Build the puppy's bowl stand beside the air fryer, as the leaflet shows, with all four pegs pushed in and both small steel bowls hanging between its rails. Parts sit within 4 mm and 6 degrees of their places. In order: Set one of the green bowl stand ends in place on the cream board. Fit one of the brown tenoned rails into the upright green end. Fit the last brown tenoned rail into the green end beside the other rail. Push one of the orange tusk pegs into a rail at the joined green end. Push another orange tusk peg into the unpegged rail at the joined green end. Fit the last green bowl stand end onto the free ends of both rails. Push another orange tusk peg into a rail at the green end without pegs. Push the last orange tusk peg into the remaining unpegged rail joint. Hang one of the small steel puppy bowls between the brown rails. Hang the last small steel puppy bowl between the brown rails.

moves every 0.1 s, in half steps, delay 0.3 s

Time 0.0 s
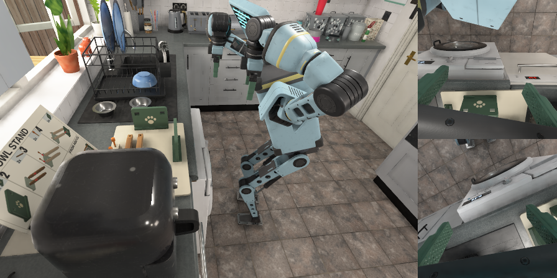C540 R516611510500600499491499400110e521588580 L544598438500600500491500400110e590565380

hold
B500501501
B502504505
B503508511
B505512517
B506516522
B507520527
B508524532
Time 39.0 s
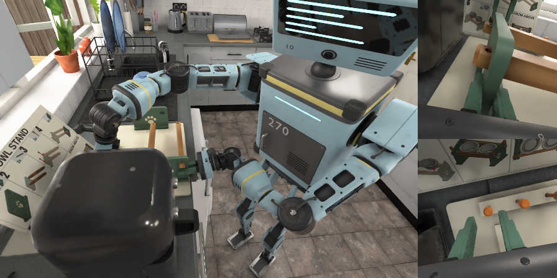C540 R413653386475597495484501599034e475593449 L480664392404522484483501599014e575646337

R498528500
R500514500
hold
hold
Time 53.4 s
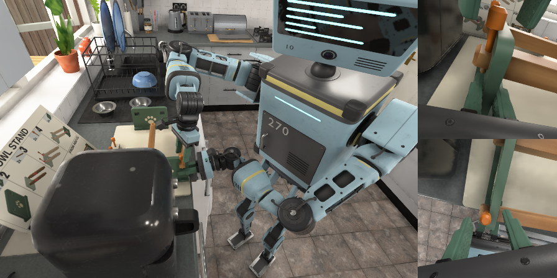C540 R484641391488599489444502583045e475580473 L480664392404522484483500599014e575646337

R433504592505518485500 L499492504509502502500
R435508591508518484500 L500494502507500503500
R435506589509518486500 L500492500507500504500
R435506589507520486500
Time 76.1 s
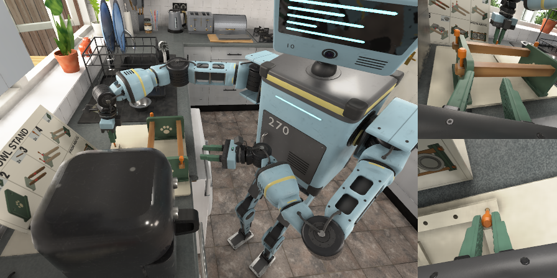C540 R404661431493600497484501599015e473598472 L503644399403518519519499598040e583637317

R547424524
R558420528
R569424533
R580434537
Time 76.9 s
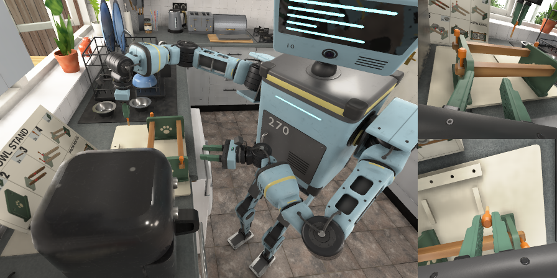C540 R424631440491600497484501599015e479586496 L503644399403518519519499598040e583637317

R597470545
R599476545
R599488547
R595504546
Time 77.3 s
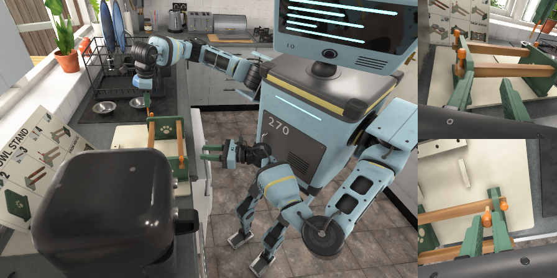C540 R445625450491600497484501599015e488587513 L503644399403518519519499598040e583637317

R585524540
R568540529500500498500
R541550515
R513548503
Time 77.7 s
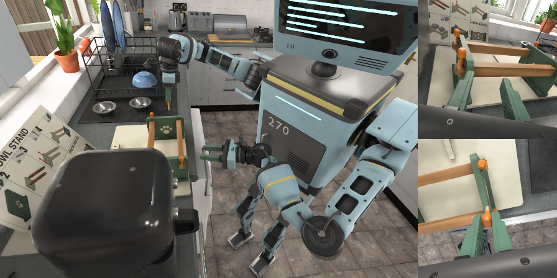C540 R465623460491600498484501599015e499593526 L503644399403518519519499598040e583637317

R502532500
hold
hold
hold
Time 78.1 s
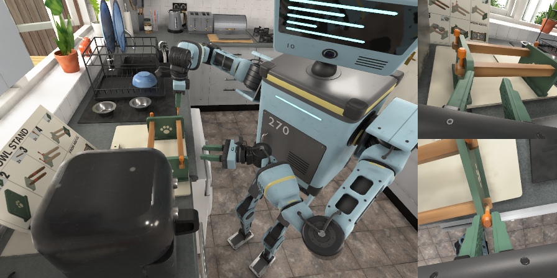C540 R472633462492600498484501599015e506598532 L503644399403518519519499598040e583637317

R500502498
R501506496
R501510496
R501510496
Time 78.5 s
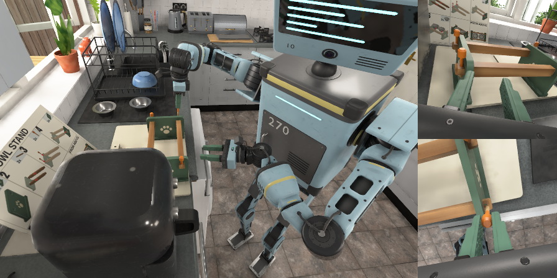C540 R473634462492600497484501599015e506598533 L503644399403518519519499598040e583637317

R501510496
R501512498
R500512500502500500500
R500512500
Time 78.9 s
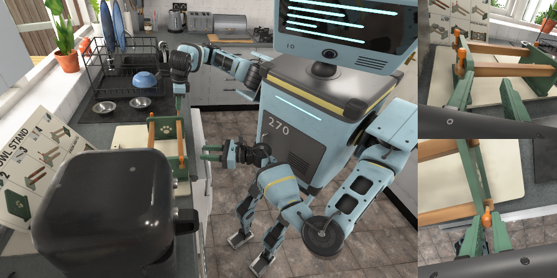C540 R473636462492600498484501599015e506598532 L503644399403518519519499598040e583637317

R500512500
R500512500
R500510500
R500510500
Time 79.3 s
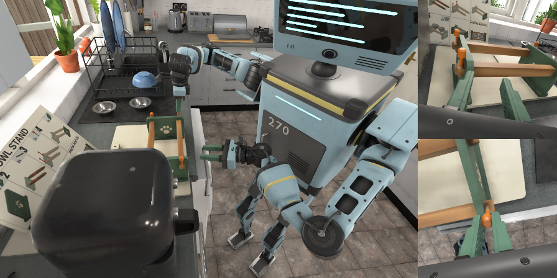C540 R473638461493600499484500599015e506598532 L503644399403518519519499598040e583637317

R500512500
R500512500
R500512500
R500512500
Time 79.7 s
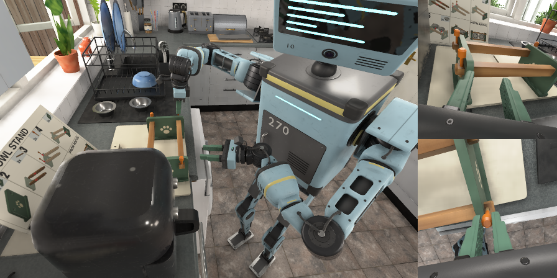C540 R473641461493600498484500599015e506598532 L503644399403518519519499598040e583637317

R500512500
R500510500
hold
hold
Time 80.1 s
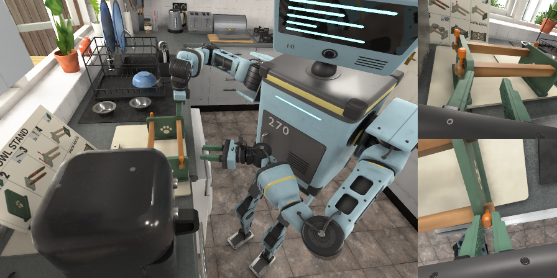C540 R473643461493600498484500599015e506598533 L503644399403518519519499598040e583637317

hold
R498502500
R494500499
hold
hold
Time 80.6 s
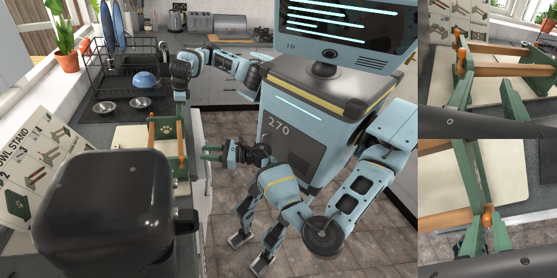C540 R473644461492600498484500599015e506598533 L503644399403518519519499598040e583637317

hold
R496500501
R496500499
R496500499
hold
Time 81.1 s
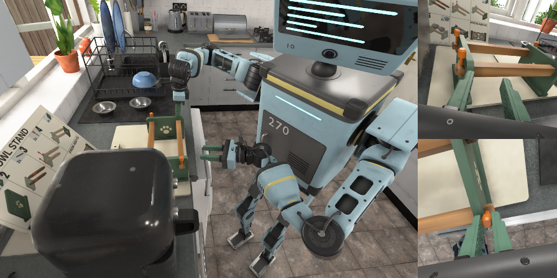C540 R472644461493600498484500599015e506598533 L503644399403518519519499598040e583637317

hold
hold
R500500500500500500517
hold
hold
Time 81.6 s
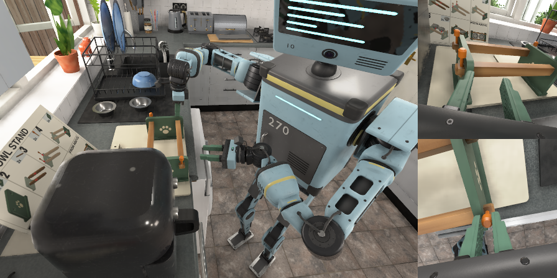C540 R471644461493600498484500599015e506598532 L503644399403518519519499598040e583637317

hold
R498484500500498500513
R493456504500496500500
R470456513507482504500
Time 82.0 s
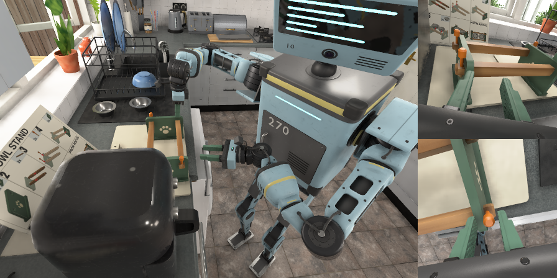C540 R471644461493600498484500599032e506598532 L503644399403518519519499598040e583637317

R433486530514460509500
R405512543521444510500
R394520547525438511500
R392520548529434510500
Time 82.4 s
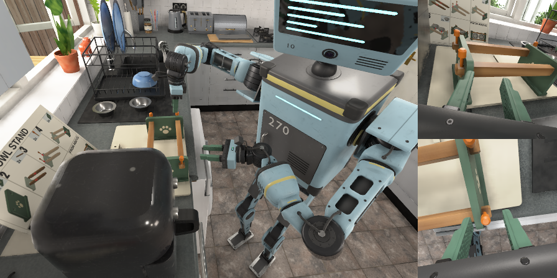C540 R467637463490600501474497597045e505597532 L503644399403518519519499598040e583637317

R392518548532432507500
R394518547534432506500
R392520546534432506500
R392520546536434504500
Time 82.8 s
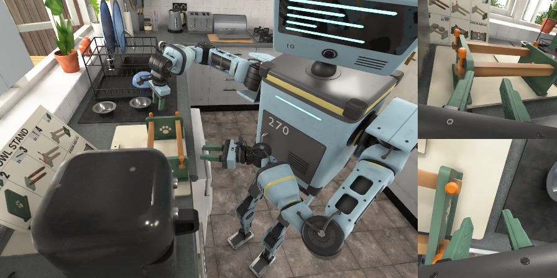C540 R444641473481597513435477573045e501596529 L503644399403518519519499598040e583637317

R392518548539436501500e470490470
R394518547543438498500e469488464
R392514548545438498500e468490460
R394518547544440496500
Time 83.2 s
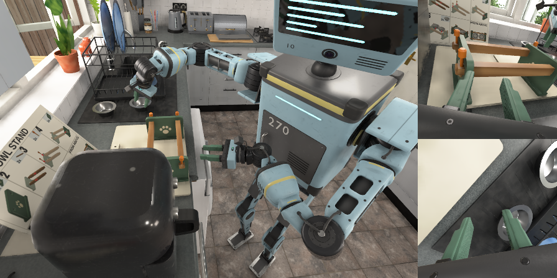C540 R422645483469592525411463526045e496595523 L503644399403518519519499598040e583637317

R392514546542444494500
R395516543539450493500
R399516542536458494500
R410514537530466495500
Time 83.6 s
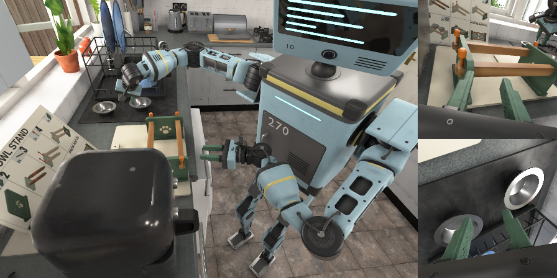C540 R399648493458583537410466474045e488593514 L503644399403518519519499598040e583638317

R427512529524474496500
R451508520516484498500
R478502509
R494500501502498501500
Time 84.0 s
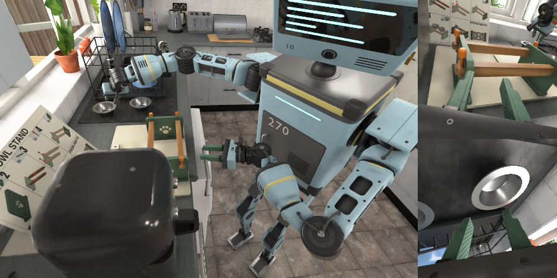C540 R379652502450576543420480443045e480595500 L503644399403518519519499598040e583638317

hold
hold
R509526512500500500496
R520550524
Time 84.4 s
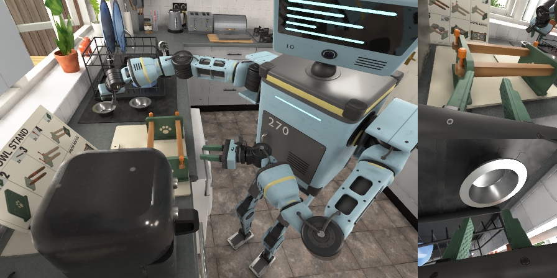C540 R374652503449574544423484438045e477598492 L503644399403518519519499598040e583638317

R521558528500500502500
R511550522
R500542516
R494534510
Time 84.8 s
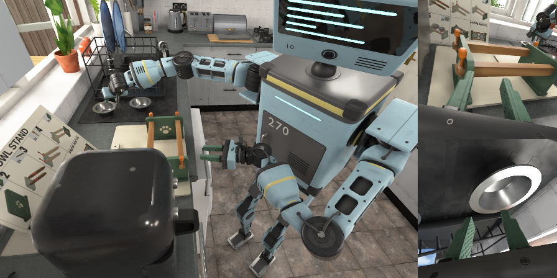C540 R377659506449573544423484438041e478599495 L503644399403518519519499598040e583638317

R495520503
hold
R500500500
R500500500500500500460
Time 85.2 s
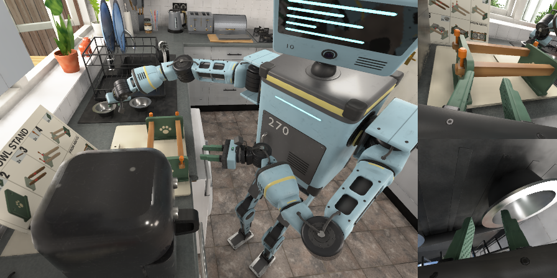C540 R377668510448573544424483438041e478603495 L503644399403518519519499598040e583638317

hold
hold
hold
R500500500
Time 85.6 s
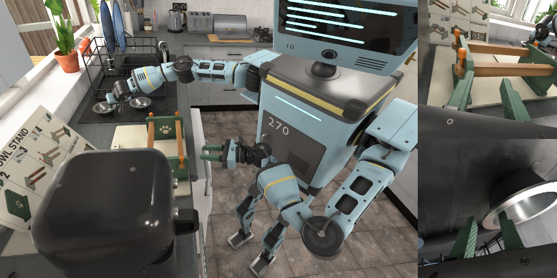C540 R377668510448573544424483438025e478604494 L503644399403518519519499598040e583637317

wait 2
R500474500
R501450498
R510436489498494500500
R519436477500488500500
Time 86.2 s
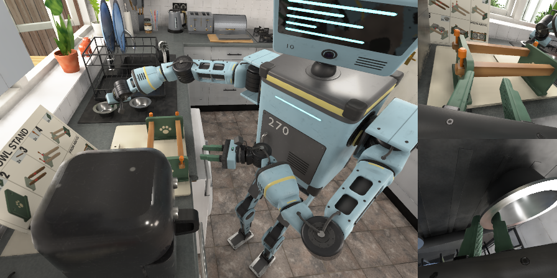C540 R377668510448573544424483438016e478604494 L503644399403518519519499598040e583638317

R532434462500480500500
R543434447500474500500
R551434439500470500500
R554434432498468500500
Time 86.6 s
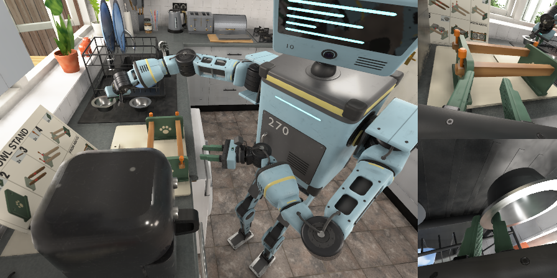C540 R379656507446573542426483434016e481597502 L503644399403518519519499598040e583637317

R557442427498466499500
R562452424500462498500
R565466419500458500500
R569474416500456500500
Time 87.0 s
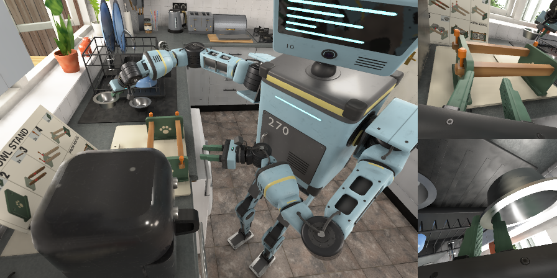C540 R389641495438573529442483420016e490594517 L503644399403518519519499598040e583638317

R570478414500456498500
R572478413500456498500
R572480413500456498500
R574480413498454499500
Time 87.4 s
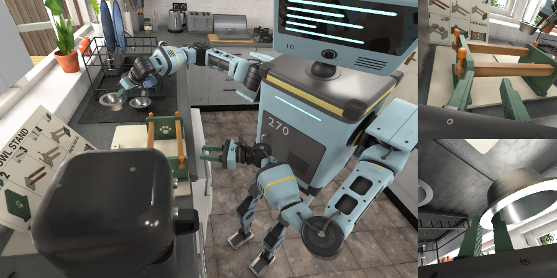C540 R403633478432572510468483407016e497596525 L503644399403518519519499598040e583638317

R574478413498454500500
R575478415500454500500
R576480414500456498500
R576482414500456498500
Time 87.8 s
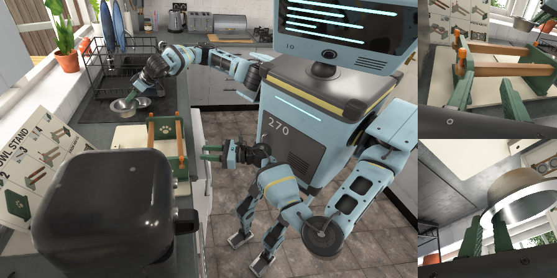C540 R419628460432573488500484401016e501597529 L503644399403518519519499598040e583638317

R576490414500458498500
R576500414500462498500
R575510417500466500500
R572516421498470500500
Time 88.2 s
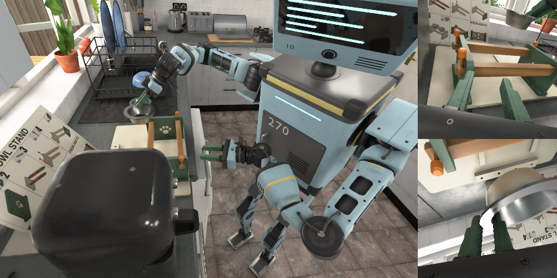C540 R435623442440573467532484407016e501596529 L503644399403518519519499598040e583638317

R561516436498478499500e478488478
R545512455500484498500e481486482
R525504476500490500500e489486490
R508506492
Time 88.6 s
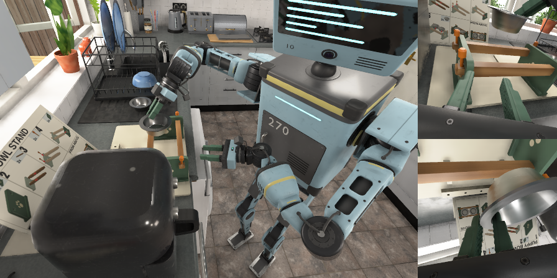C540 R451625424450573453554484418016e497595525 L503644399403518519519499598040e583638317

hold
hold
R500524500502510501500
R500546500505518503500
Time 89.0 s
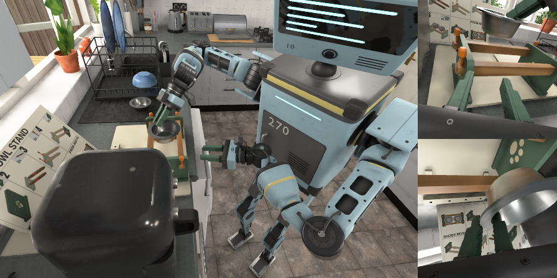C540 R457627418454573449561484422016e495592522 L503644399403518519519499598040e583637317

R501556498502516501500
R502552500
R502552501500502500500
R500550502
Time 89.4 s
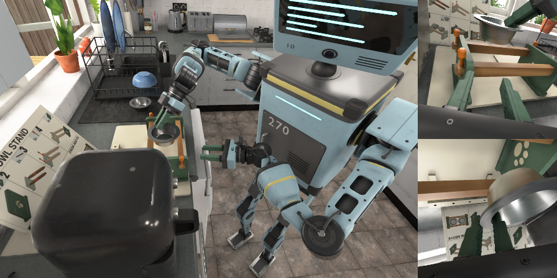C540 R457632418450573454556486418016e493592520 L503644399403518519519499598040e583637317

R500544500
R500538500
R500530500
R500522500500500500500
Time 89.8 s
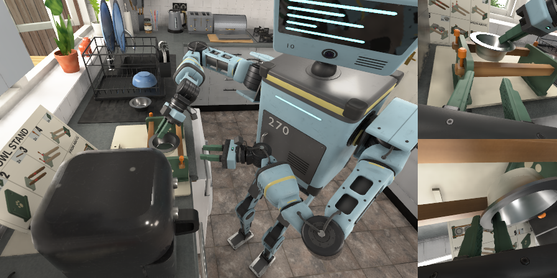C540 R457643418448573456552487416016e492594519 L503644399403518519519499598040e583637317

R500512502
hold
hold
R500502500
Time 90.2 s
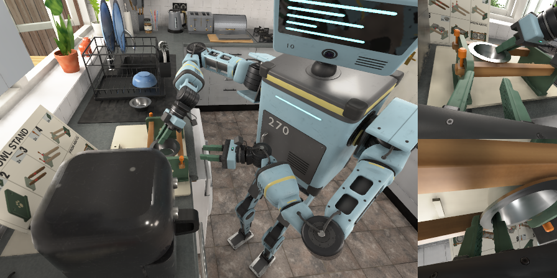C540 R457650418448573456553487416016e491595518 L503644399403518519519499598040e583637317

R500500500500500500500
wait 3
R500500500500500500514
R500500500500500500507
hold
hold
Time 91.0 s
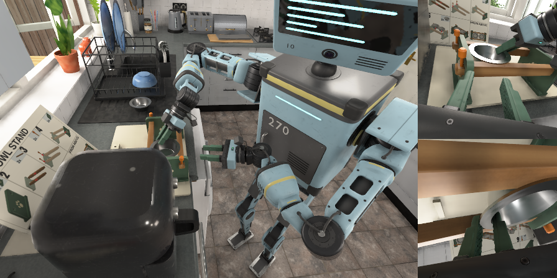C540 R457650418448573456552486416016e491595518 L503644399403518519519499598040e583637317

R500498502500500500522
R511482512500502500500
R521462528499506496500
R508454550492522485500
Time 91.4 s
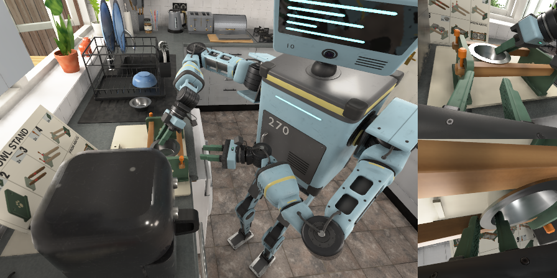C540 R457650418448573456552486416023e491595518 L503644399403518519519499598040e583637317

R481458568485544471500
R460462581481560461500
R453462589478568458500
R452474593476576458500
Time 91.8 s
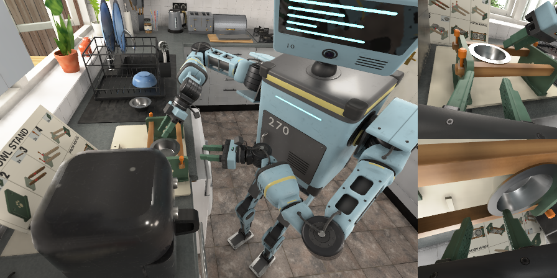C540 R459642426449575459541480411045e496596523 L503644399403518519519499598040e583637317

R454488595478582460500
R454498595481586463500
R454502593484586465500
R454504593484588467500e505506503
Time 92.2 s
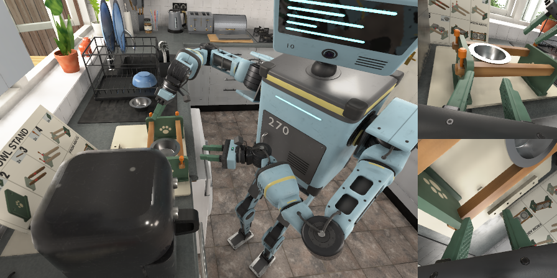C540 R449636445455584470483459410045e504598531 L503644399403518519519499598040e583637317

R454502595484590469500e500504500
R455502597488590474500e495500497
R454498595491592479500e494494493
R456504592495592481500e487492489
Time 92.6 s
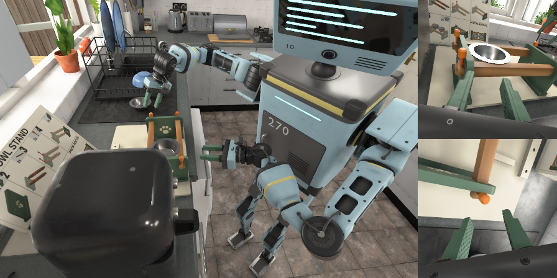C540 R440636465465592485423462448045e507599533 L503645399404518519519499598040e583638317

R456504592498592482500e482490484
R456514592499588486500
R455528591500578490500
R457544588503568493500
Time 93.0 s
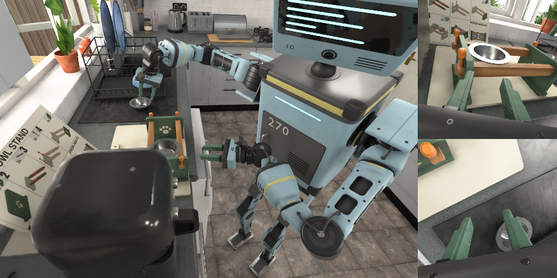C540 R430636486476597498404476512045e505598532 L503644399403518519519499598040e582638317

R460552583505558495500
R467550569505544497500
R473538550504532499500
R484522528502518501500
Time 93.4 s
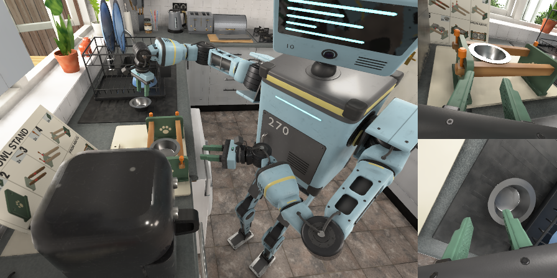C540 R421643505486599508423484562045e501596528 L503644399403518519519499598040e583638317

hold
hold
hold
hold
